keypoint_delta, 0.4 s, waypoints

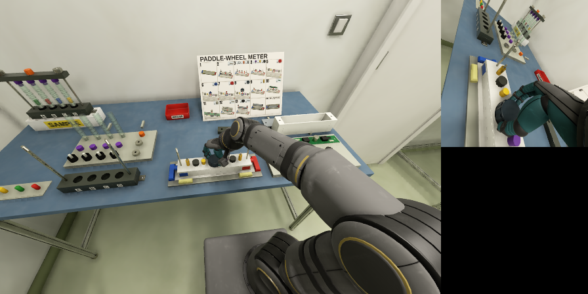R -23 465 373, 0 100 0, -75 0 66, 41, tips 14 11 105, 20 65 105, 6 65 105. Base. Head -7 47. Camera 530, 0 73 68, 100 0 0

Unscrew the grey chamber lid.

R500500501509500506489500495t500498500i500502500m500503500 B500500500
